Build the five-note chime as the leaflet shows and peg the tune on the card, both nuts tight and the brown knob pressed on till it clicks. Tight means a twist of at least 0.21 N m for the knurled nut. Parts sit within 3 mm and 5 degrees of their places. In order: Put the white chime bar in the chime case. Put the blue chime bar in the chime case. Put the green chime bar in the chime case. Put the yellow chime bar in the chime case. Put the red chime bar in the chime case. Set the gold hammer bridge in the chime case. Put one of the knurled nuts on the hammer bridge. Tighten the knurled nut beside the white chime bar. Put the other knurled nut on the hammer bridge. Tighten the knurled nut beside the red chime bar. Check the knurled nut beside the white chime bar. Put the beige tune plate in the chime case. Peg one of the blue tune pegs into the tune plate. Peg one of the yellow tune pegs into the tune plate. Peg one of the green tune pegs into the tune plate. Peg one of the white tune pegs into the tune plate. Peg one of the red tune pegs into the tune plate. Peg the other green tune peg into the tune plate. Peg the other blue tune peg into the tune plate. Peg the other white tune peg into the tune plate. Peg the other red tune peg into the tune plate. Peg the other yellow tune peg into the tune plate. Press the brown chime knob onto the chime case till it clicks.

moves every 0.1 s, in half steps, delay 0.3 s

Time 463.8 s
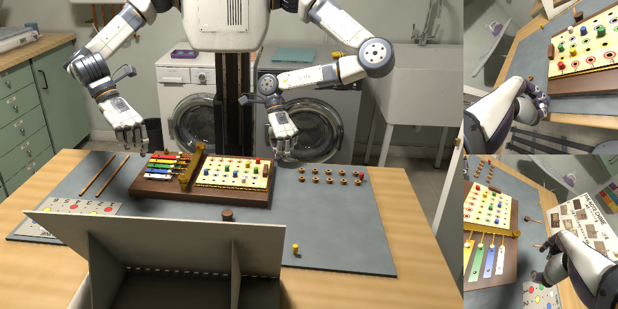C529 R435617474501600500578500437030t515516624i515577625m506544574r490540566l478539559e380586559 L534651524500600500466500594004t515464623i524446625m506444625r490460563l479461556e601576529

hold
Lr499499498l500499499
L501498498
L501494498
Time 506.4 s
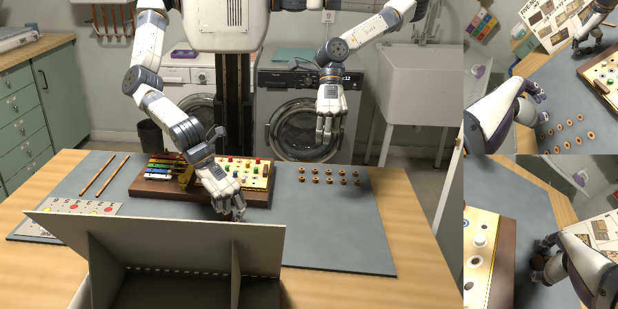C529 R494651451501600500578500437046t515517624i523578626m506578625r490540566l479539559e431594534 L558616487500600500514500599024t515472624i524433626m506434626r490460566l479461560e629540553

R499502504
hold
hold
hold
Rt500506500i500495500m500495500
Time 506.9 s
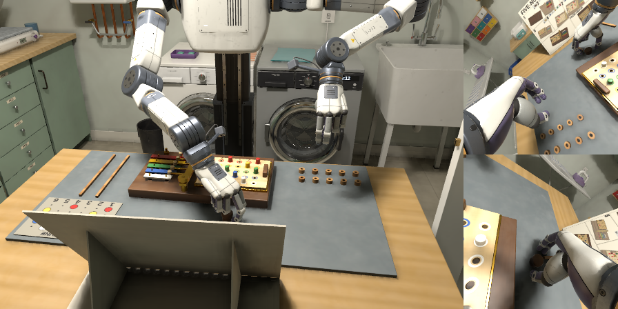C529 R494651452501600500578500437046t515517624i523578626m506578625r490540566l479539559e431594534 L558616487500600500514500599024t515472624i524433626m506434626r490460566l479461560e629540553

hold
Rt500506500i500495500m500495500
Rt500504500i500495500m500495500
Rt500504500i500495500m500495500
Rt500504500i500495500m500495500
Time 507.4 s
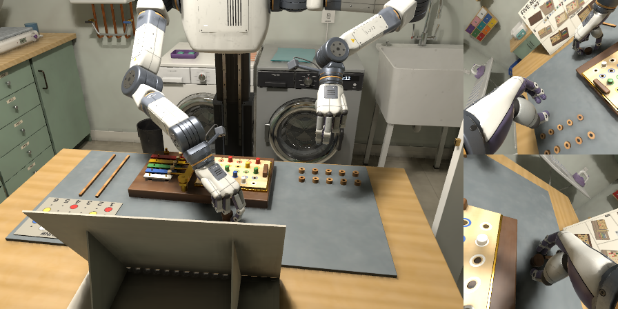C529 R494651452501600500578500437038t515521624i523574626m506574625r490540566l479539559e431595534 L558616487500600500514500599024t515472624i524433626m506434626r490460566l479461560e629540553

Rt500504500i500494500m500495500
Rt500504500i500494500m500495500
Rt499500500i500499500m500498500
Rt501512497i499495498m500496498r500500499l500500499
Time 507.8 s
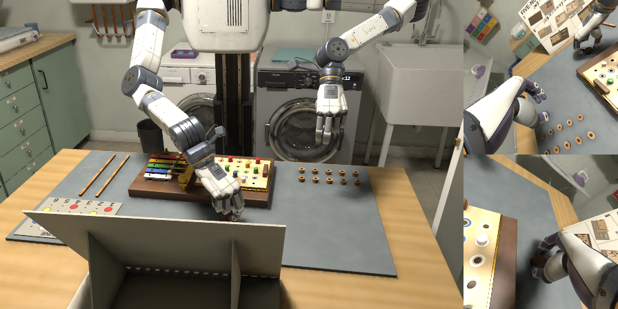C529 R494651452501600500578500437028t515526625i523568626m506568625r490540566l479539559e431595534 L558616487500600500514500599024t515472624i524433626m506434626r490460566l479461560e629540553

R500502500t502524492i499490496m500491496r500500497l500500498
Rt503532487i498485495m499487494l501500497
Rt503530488r500500497
Ri498484495m499485494r500500497l501501497
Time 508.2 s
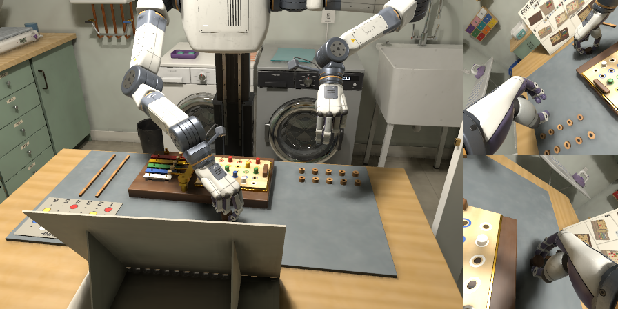C529 R494651452501600500578500437024t515526625i524565626m506565625r490540566l479539559e431595534 L558616487500600500514500599024t515472624i524433626m506434626r490460566l479461560e629540553

Rr500500497
Rr500500497l500500498
Ri497485495r500500497l500500498
hold
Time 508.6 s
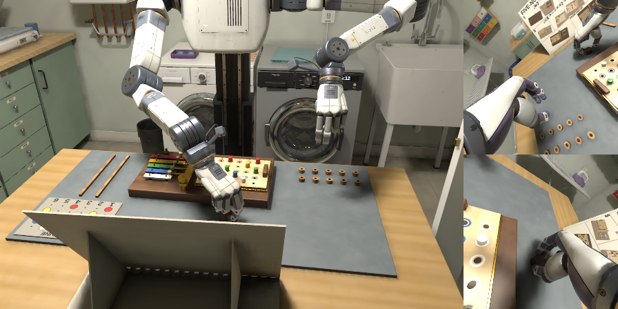C529 R494651452501600500578499437021t515530624i524565625m506565625r490540562l479539556e431595534 L558616487500600500514500599024t515472624i524433626m506434626r490460566l479461560e629540553

hold
R500498500r500501498l500501498
R500494500
R500486500
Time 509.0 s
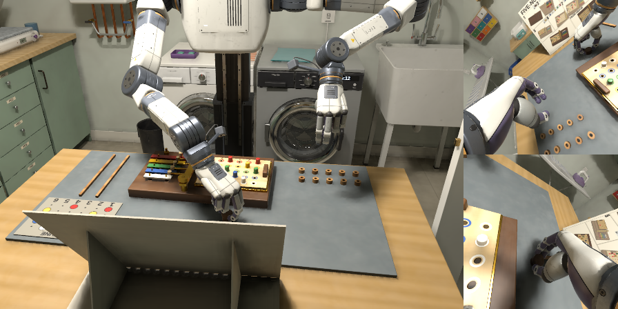C529 R494651452501600500578499437020t515529624i525564625m506565625r490540559l479540553e431595534 L558616487500600500514500599024t515472624i524433626m506434626r490460566l479461560e629540553

R500478500r499501499l500501499
R500470500
R501464498
R501462498r500502499
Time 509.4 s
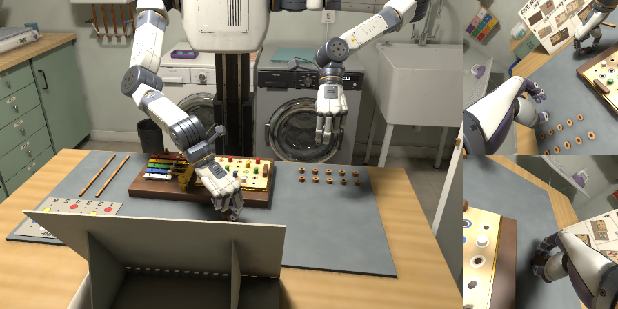C529 R494650452501600500578500437020t515529624i524564625m506565625r490541557l479541551e430595534 L558616487500600500514500599024t515472624i524433626m506434626r490460566l479461560e629540553

R500464500
R496460502
R496448502
R494436508
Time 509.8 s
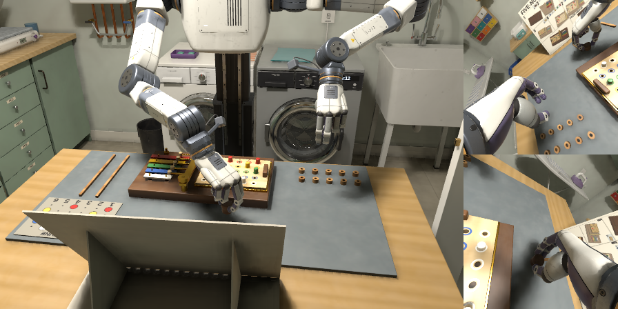C529 R494643452501600500578499437020t515529624i524564625m506565625r490542556l478542551e429593533 L558616487500600500514500599024t515472624i524433626m506434626r490460566l479461560e629540553

R492430519e471484497
R478444538
R464466555
R456488567
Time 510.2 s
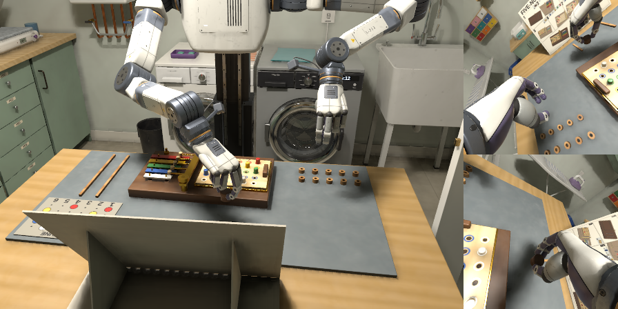C529 R494633453501600500578499437020t515530624i524564625m506565625r490543556l478542551e426592532 L558616487500600500514500599024t515472624i524433626m506434626r490460566l479461560e629540553

R455496568
R456502570
R456504570
R455504568
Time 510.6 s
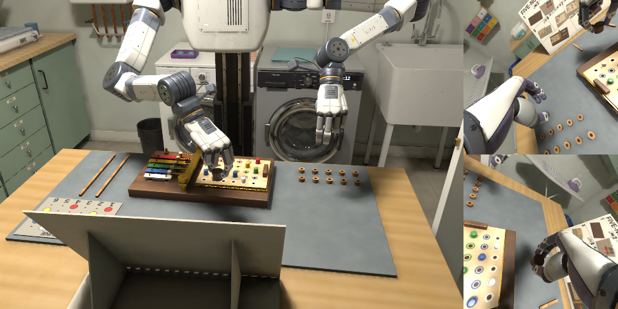C529 R487625462500600499578499437020t515530624i524564625m506565625r490543556l478542551e415593537 L558616487500600500514500599024t515472624i524433626m506434626r490460566l479461560e629540553

R452504569
R452504569
R455502568
R455502568i497484494m500485493
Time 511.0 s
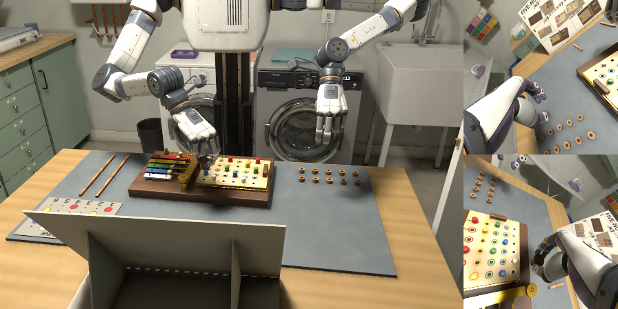C529 R479625476501600499578499437020t515530624i524564625m506565625r490543556l478542551e403597547 L558616487500600500514500599024t515472624i524433626m506434626r490460566l479461560e629540553

R455502568
R456504570
R456502570
R455502571
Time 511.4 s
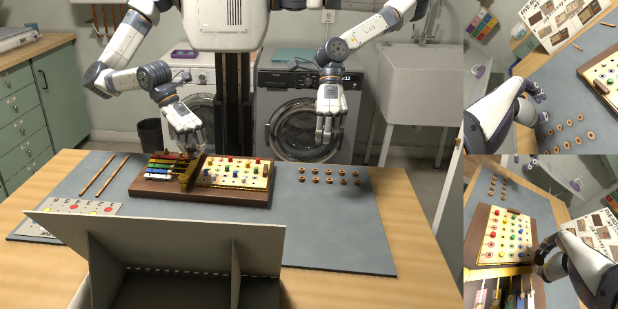C529 R469626490501600499578499437020t515530624i524564625m506565625r490543556l478542551e391597559 L558616487500600500514500599024t515472624i524433626m506434626r490460566l479461560e629540553

R455502571
R455504571
R455504571
R456508570
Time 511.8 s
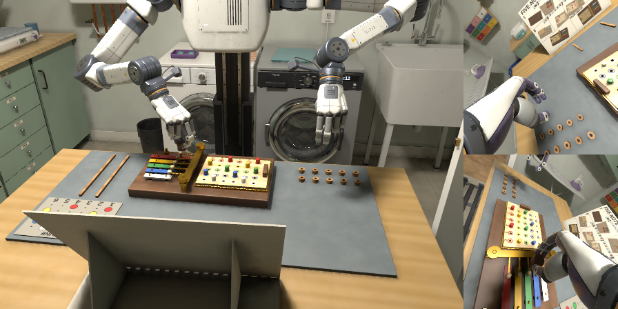C529 R460626504501600499578499437020t515529624i524564625m506565625r490543556l478542551e380595572 L558616487500600500514500599024t515472624i524433626m506434626r490460566l479461560e629540553

R459516566
R466532552
R476542534
R485542521
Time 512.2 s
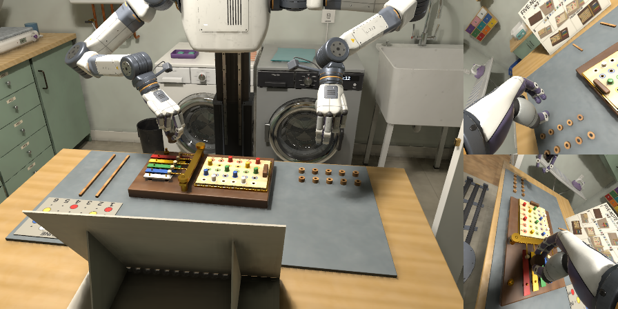C529 R452627517501600500578499437020t515529624i524564625m506565625r490543556l478542551e370587587 L558616487500600500514500599024t515472624i524433626m506434626r490460566l479461560e629540553

R492534514
R494526508
R497516505
R497508505
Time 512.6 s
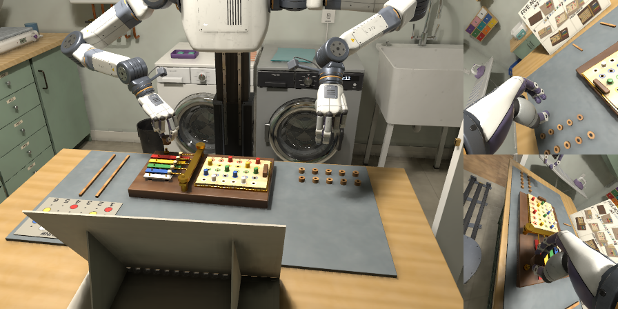C529 R446634527501600500578499437020t515529624i524564625m506565625r490543556l478542551e365581596 L558616487500600500514500599024t515472624i524433626m506434626r490460566l479461560e629540553

hold
R498500499
hold
hold
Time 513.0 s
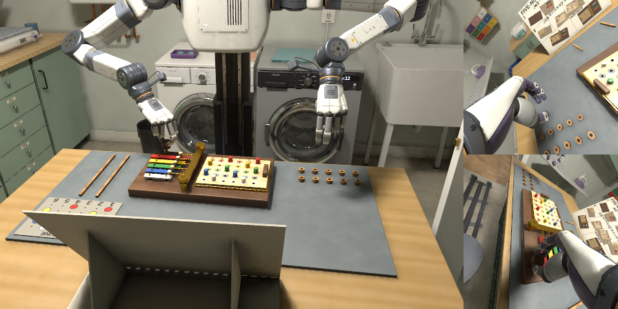C529 R445638529501600500578500437020t515529624i524564625m506565625r490543556l478542551e365581598 L558616487500600500514500599024t515472624i524433626m506434626r490460566l479461560e629540553

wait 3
R497500500
R497502500
hold
R500504500
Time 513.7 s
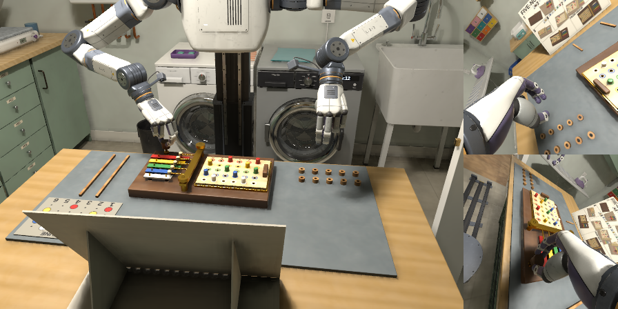C529 R445638528501600500578500437020t515529624i524564625m506565625r490543556l478542551e365581598 L558616487500600500514500599024t515472624i524433626m506434626r490460566l479461560e629540553

R500504500
R500506500
R500506500
R500508500
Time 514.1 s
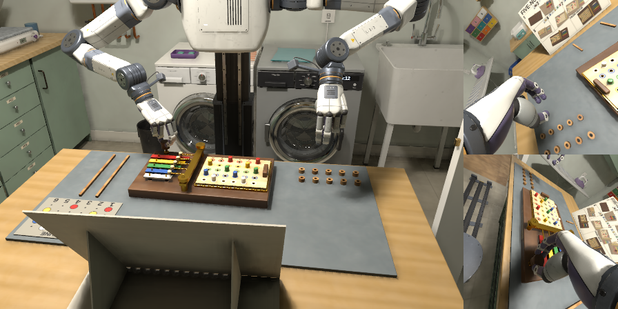C529 R444638528501600500578500437020t515529624i524564625m506565625r490543556l478542551e365580598 L558616487500600500514500599024t515472624i524433626m506434626r490460566l479461560e629540553

R498510499
R498510499
R497508500
R499508502
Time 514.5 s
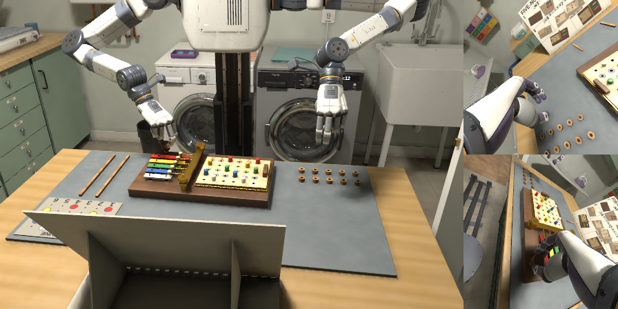C529 R444639528501600500578499437020t515529624i524564625m506565625r490543556l478542551e365581598 L558616487500600500514500599024t515472624i524433626m506434626r490460566l479461560e629540553

R500508500
hold
R500500500
hold
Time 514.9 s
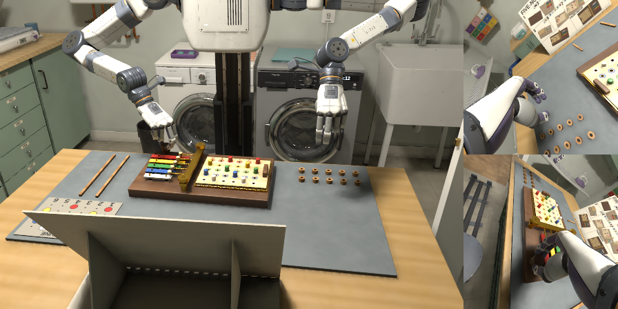C529 R444641528501600500578499437020t515529624i524564625m506565625r490543556l478542551e365581598 L558616487500600500514500599024t515472624i524433626m506434626r490460566l479461560e629540553

hold
hold
hold
hold
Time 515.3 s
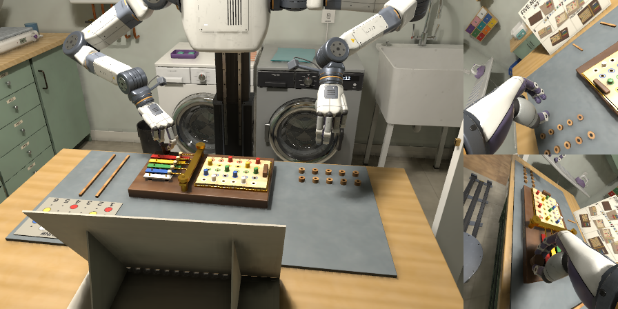C529 R445642528501600500578500437020t515529624i524564625m506565625r490543556l478542551e365582598 L558616487500600500514500599024t515472624i524433626m506434626r490460566l479461560e629540553

R498500499
hold
R498502499
R498504499
R498506499
R498508499
R498510499
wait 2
R498506499
R498504499
R497500498
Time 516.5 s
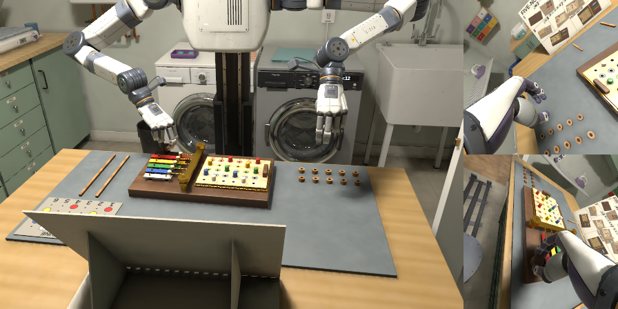C529 R445642528501600500578499437020t515529624i524563625m506564624r490543556l478542551e366582598 L558616487500600500514500599024t515472624i524433626m506434626r490460566l479461560e629540553

R497498498
hold
R498496499
hold
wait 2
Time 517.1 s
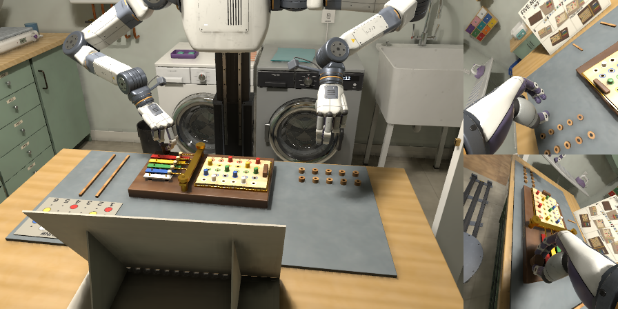C529 R444641528501600500578500437020t516529624i524564625m506565624r490543556l478542551e365582598 L558616487500600500514500599024t515472624i524433626m506434626r490460566l479461560e629540553

R500500500
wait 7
Rt503521493i497489496m500490496 Lt500507500i500494499m500493499
Rt501506499i499497499m500497499 Lt500513500i500487499m500487499
R498498499t500499500i500501500m500501500 Li500488500m500488500
Rt500497500i501503500m500503500
Rt500494500i500505500m500505500 Lt500503500
